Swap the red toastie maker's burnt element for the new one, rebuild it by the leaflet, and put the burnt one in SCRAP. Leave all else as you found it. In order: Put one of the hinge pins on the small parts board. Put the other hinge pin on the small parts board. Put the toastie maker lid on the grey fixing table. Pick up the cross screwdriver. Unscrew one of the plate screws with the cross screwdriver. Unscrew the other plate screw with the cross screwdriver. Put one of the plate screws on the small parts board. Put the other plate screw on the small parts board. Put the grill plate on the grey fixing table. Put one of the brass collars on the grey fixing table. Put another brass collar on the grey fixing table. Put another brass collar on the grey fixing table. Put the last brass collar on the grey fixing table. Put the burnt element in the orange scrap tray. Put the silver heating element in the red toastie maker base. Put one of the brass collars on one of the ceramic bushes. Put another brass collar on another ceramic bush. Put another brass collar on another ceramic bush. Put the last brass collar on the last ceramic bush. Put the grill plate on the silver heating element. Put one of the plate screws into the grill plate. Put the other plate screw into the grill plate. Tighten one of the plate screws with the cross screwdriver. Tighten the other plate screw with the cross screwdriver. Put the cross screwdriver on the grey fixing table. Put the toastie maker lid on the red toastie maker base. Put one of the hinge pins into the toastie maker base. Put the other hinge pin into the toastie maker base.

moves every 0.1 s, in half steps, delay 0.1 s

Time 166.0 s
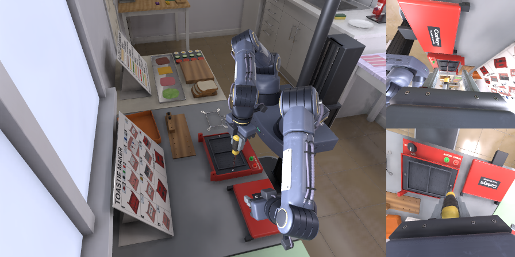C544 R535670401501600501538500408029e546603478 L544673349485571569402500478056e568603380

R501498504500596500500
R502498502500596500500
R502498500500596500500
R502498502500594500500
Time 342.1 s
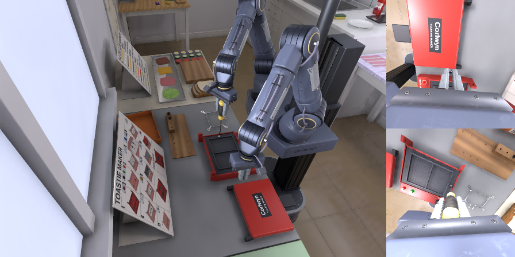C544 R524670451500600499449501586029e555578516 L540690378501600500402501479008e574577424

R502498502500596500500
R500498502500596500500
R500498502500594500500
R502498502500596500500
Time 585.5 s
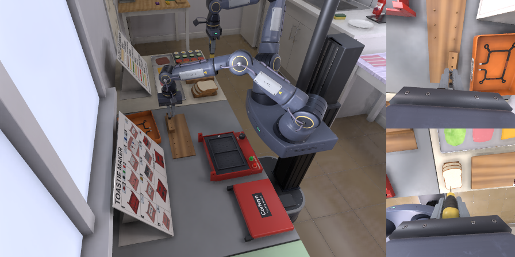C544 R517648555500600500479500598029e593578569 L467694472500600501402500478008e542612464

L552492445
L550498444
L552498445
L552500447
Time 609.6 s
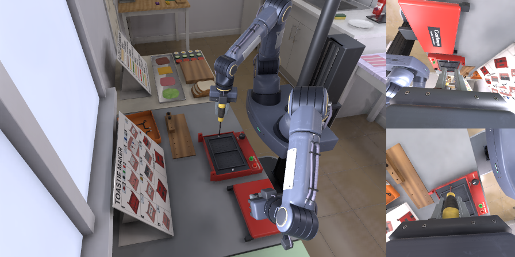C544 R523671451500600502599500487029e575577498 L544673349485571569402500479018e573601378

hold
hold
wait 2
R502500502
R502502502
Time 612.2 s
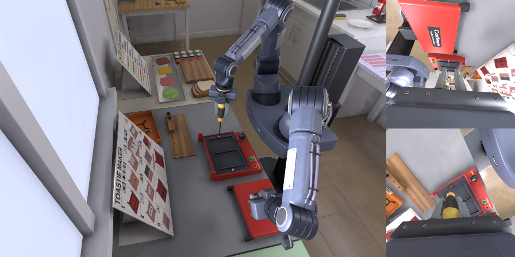C544 R523671451500600502595500469029e576578496 L544673349485571569402500479018e573601378

R501506504500534500500
R501506504500534500500
R505506505500536502500
R505506505500536502500
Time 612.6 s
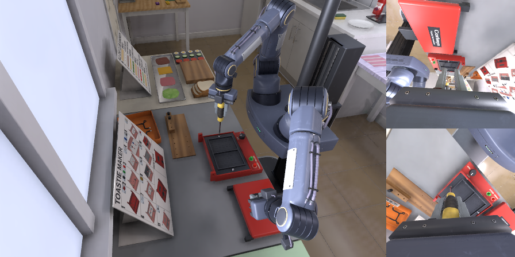C544 R523671451501600501585500447029e578578495 L544673349485571569402500479018e573601378

R501506504500534500500
R499506504500536498500
R502502500502526500500
R502496500502508500500
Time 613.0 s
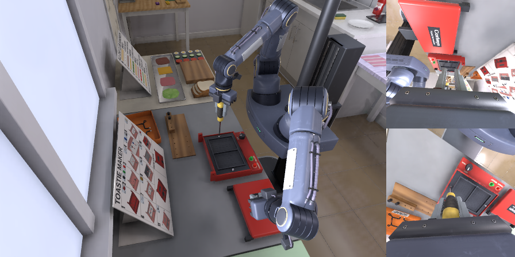C544 R523671451501600501571500429029e580579493 L544673349485571569402500479018e573601378

R501496504500496500500
R501496504500492500500
R501496504500492500500
R502496502
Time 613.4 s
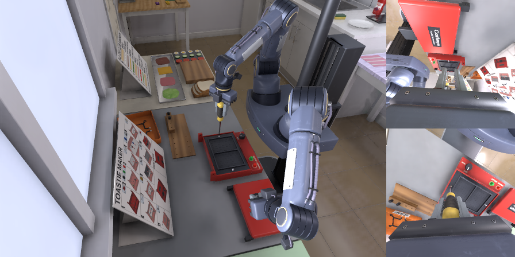C544 R523671451501600502574500432029e580579493 L544673349485571569402500479018e573601378

R502494502
R502494502
R502494502
hold
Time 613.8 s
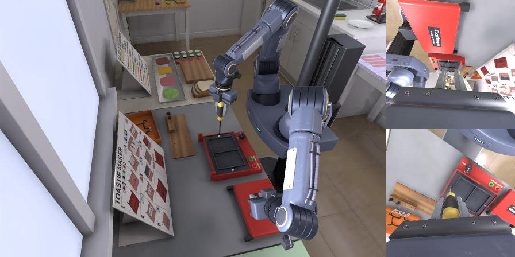C544 R523670451501600502574500433029e580579494 L544673349485571569402500479018e573601378

hold
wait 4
Re509502493
R503498505498480502500e511502491
R503498505498444502500e502498502
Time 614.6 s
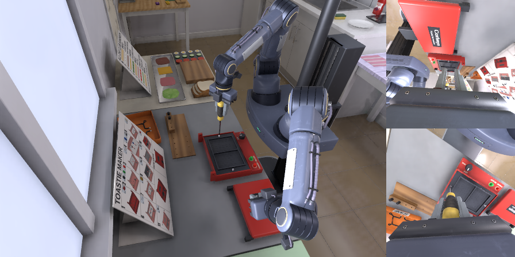C544 R523670451501600502577500436029e581579493 L544673349485571569402500479018e573601378

R502498502500416500500e483494518
R499498504500406500500
R500498500500404500500
R502498500500404500500
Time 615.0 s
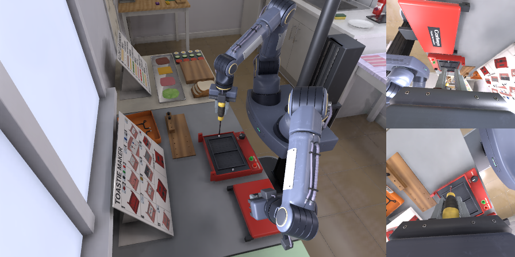C544 R523670451500600502600500494029e577577498 L544673349485571569402500479018e573601378

R502500500500404500500
R501498504498404500500
R501498504498404500500
R502498502500404500500
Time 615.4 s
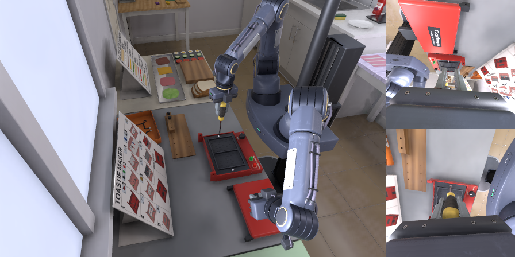C544 R524670451499600500581501558029e571576503 L544673349485571569402500479018e573601378

R502498502500404500500
R502498500500404500500
R504498503500404500500
R504498503500402500500
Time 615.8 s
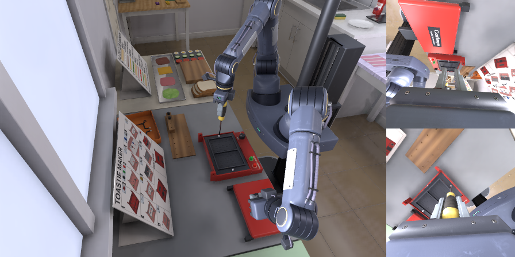C544 R524670451498600500526500597029e566576508 L544673349485571569402500479018e573601378

R502498502500404500500
R502498502500404500500
R502498500500406500500
R502498502500406500500
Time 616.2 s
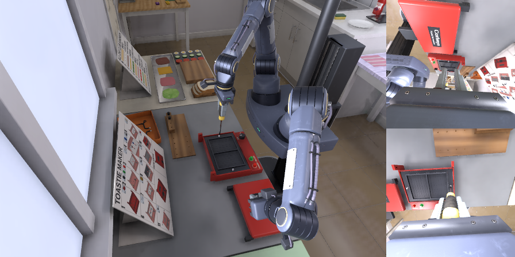C544 R524670451499600499460500592029e561576512 L544673349485571569402500479018e573601378

R502498502500402500500
R501498506498404500500
R501498504498404500500
R502498500500406500500
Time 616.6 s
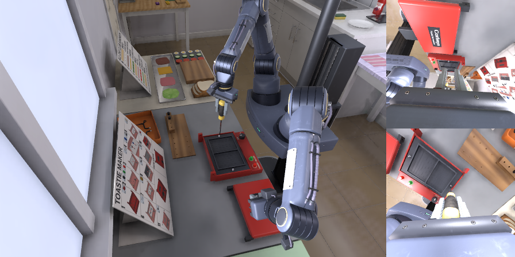C544 R524670451500600498411501546029e556577516 L544673349485571569402500479018e573601378

R502500500500404500500
R502500502500402500500
R501498504500402500500e481506507
R502498502500402500500
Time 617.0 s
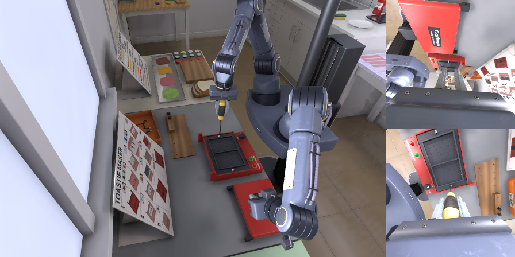C544 R524670451501600499402501479029e551579518 L544673349485571569402500479018e573601378

R504498501500404502500
R502500500500406500500
R502498502500424500500
R501498506498458500500
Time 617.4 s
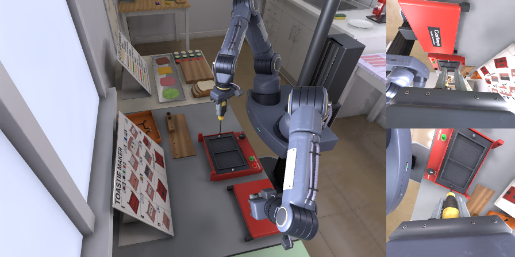C544 R524670451502600500434501425029e547581519 L544673349485571569402500479018e573601378

hold
hold
hold
hold
hold
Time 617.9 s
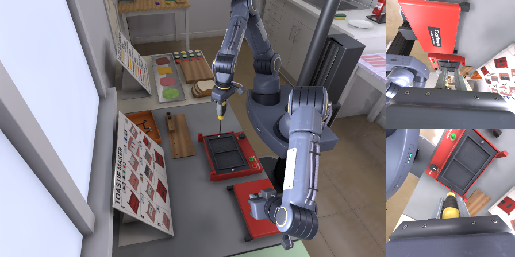C544 R524670451502600499438500422029e547581520 L544673349485571569402500479018e573601378

R500500502
hold
R500498502
hold
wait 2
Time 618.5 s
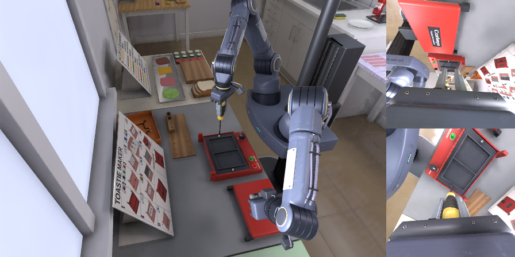C544 R524670451502600499438500422029e546581520 L544673349485571569402500479018e573601378

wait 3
R502500502
R502502502
R502504502
R501504504
R501504504
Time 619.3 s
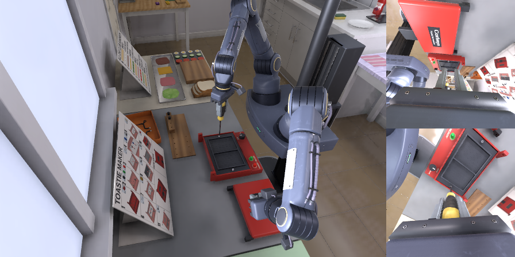C544 R524671451502600499438500422029e546581520 L544673349485571569402500479018e573601378

R502504502
hold
hold
hold
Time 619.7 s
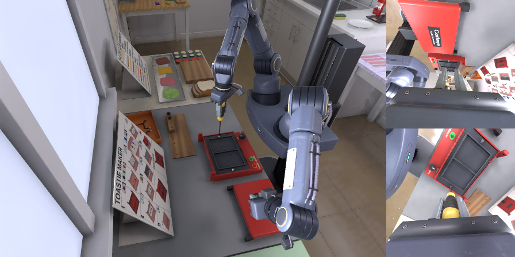C544 R524671451501600499438500422029e546581520 L544673349485571569402500479018e573601378

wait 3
R501504504
hold
R502506502
R502506502
R502506500502512500500
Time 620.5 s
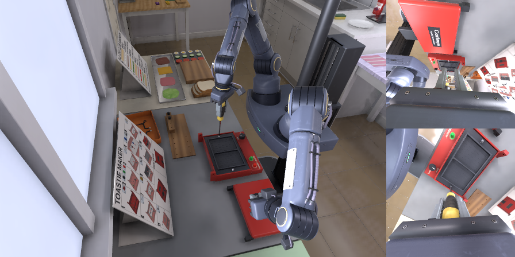C544 R524671451501600499438500422029e546581520 L544673349485571569402500479018e573601378

R504506503500536500500
R502506502500554500500
R502504502500562500500
R500506502500562498500
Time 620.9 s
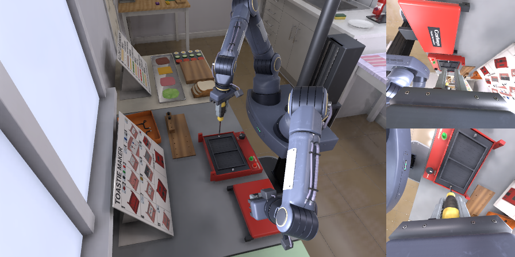C544 R524671451501600499420500440029e548580518 L544673349485571569402500479018e573601378

R502506502500562500500
R502506502500562500500
R502506502500562500500
R502506502500564500500
